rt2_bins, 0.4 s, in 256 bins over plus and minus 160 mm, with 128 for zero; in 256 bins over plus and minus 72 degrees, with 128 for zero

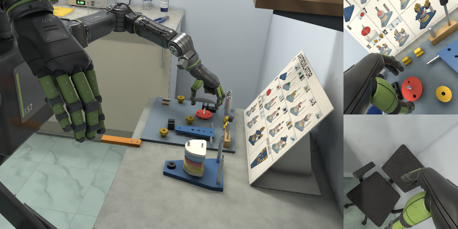R 356 -308 379, 0 0 -100, 86 -51 0, 96, tips 15 -12 123, 21 106 124, 4 106 125, -13 107 122, -28 104 102. L 489 393 64, 0 0 -100, -100 -8 0, 66, tips 15 -7 124, 24 -88 125, 7 -87 125, -10 -40 66, -21 -39 60. Base. Camera 583 -726 645, -16 85 -49, 97 22 7

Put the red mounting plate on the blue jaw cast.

0 128 128 128 128 128 128 0 128 128 128 128 128 128 128 128 128 128 128 128 128 128 128 128 127 125 128 128 128 80 128 128 128 128 128 128 128 128 128 128 128 128 128 128 128 128 128 128
